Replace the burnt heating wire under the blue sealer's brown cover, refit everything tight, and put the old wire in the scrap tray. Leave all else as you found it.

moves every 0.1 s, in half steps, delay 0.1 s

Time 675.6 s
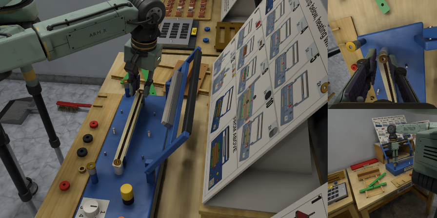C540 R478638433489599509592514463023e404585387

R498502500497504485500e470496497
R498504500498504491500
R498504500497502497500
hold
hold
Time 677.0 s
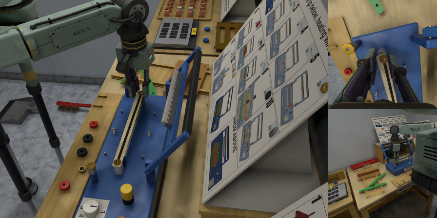C540 R478639433501600506593501463023e398585386

R498502500
R500502500
R500502500498502502500
hold
R498502498
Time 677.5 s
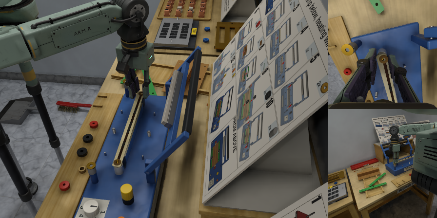C540 R478639433501600504593501463023e398585386

R498502498
R500502498
R500500498
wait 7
R500502500498502502500
hold
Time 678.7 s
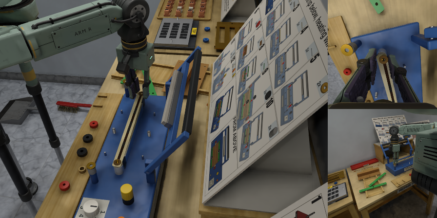C540 R478640433501600504593501463023e398585386

R500504498498502500500
R498504498498502500500
R498504500
R498504500
R500504500498504500500
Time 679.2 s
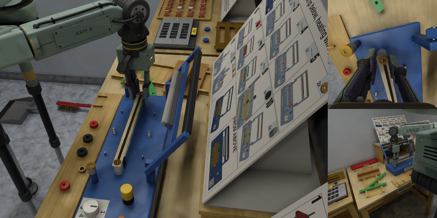C540 R477641433500600503593501463023e399585387

hold
R500502500498502502500
R498502500
R500502500
R500504500498502500500
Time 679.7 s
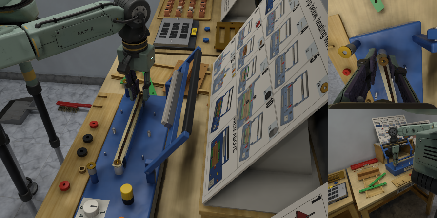C540 R478641433500600501593500463023e400585387

R500504500
R500504500
R500506500
R500506500498502502500
hold
hold
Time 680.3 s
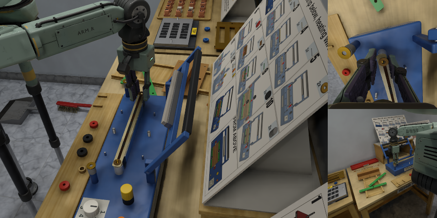C540 R478642433500600500593500463023e400584387

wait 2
R500504500
R500502500
hold
R502500500502502500514
R502500500502502500510
R500500500500502500500
hold
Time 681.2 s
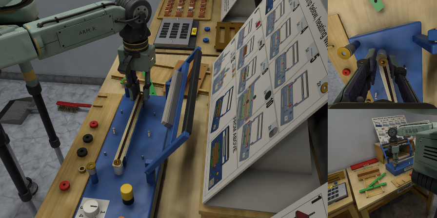C540 R478642433500600500593500462022e401584387

hold
hold
hold
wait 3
R500492500
R500484500
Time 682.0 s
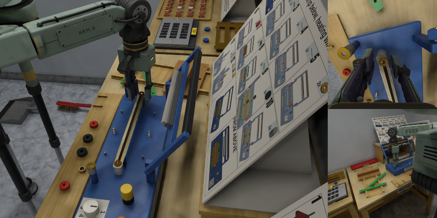C540 R478642433500600500592500462033e400584387

R500478500
R500474500
R497474493e493486505
R497478485
R498488473500496500500
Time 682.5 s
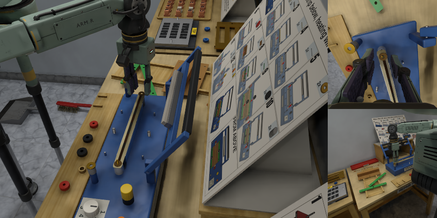C540 R478636433500600500592500462033e400582388

R496498462500494500500
R495502458500492500500
R494500462500490500480e477508495
R495500460500488500500
R495500460500488500500
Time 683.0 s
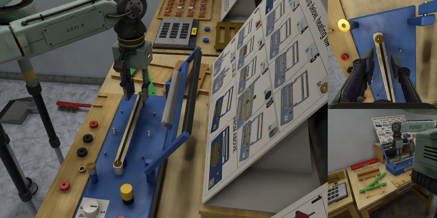C540 R476634423500600500595500467033e395584386

R495500460500490500500
R494500462500490500500
R494500462498490500500e482504498
R496500462498490500500
R496500464500490500500
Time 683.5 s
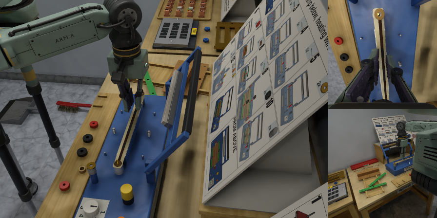C540 R475634413500600500597500478013e390587385

R493502466500492500500
R494506470500494500500
R497514477500496500500
R499518487
R499520494e496502499
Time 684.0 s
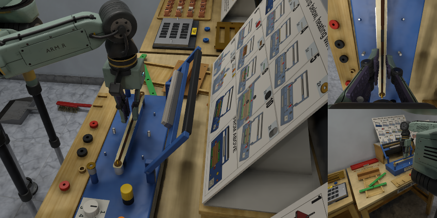C540 R473636404500600501599500484013e387591384

hold
R500504500
hold
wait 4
R500502500
R500502502
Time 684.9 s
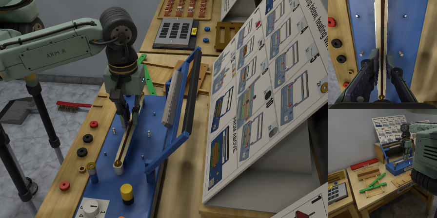C540 R473638403500600500599500485013e386591384

R498504502
R498504500
R498506498
R500506498
R500504500
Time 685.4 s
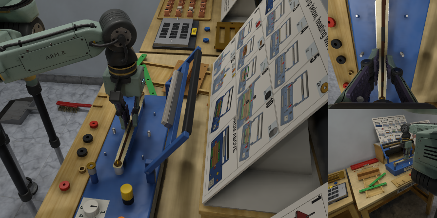C540 R473640403500600500599500485013e386592384

R500504500
hold
R500504500
hold
hold
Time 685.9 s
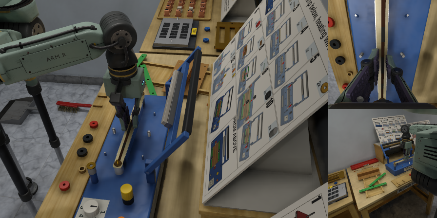C540 R473641403500600500599500484013e386592384

hold
hold
R500500500500502502487
hold
R500500500500500500500
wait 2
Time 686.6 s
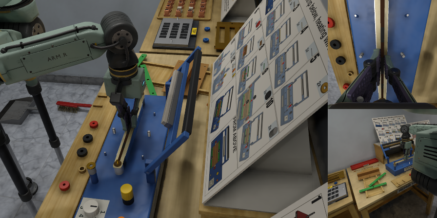C540 R473641403500600500599500484005e386592384

hold
hold
hold
hold
hold
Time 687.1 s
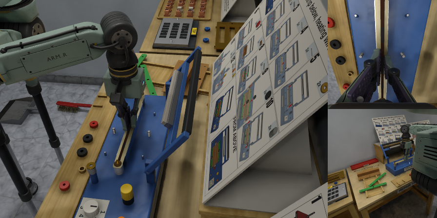C540 R473641403500600500599500484005e386592384

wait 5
R500498500
R500496500
hold
R502496500
R502494500
R500494500
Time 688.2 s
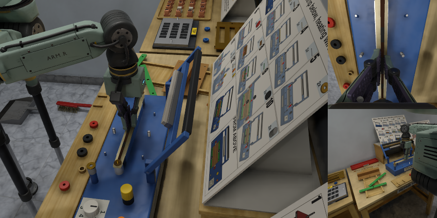C540 R473640403500600500599500484005e386592384

R500494500
R500494500
R500494500
R500494500
R500494500
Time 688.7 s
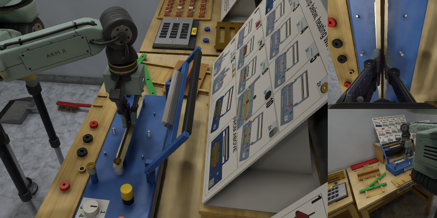C540 R473638403500600500599500484005e386591384

R500494500
R498494500
R498496500
R500496500
hold
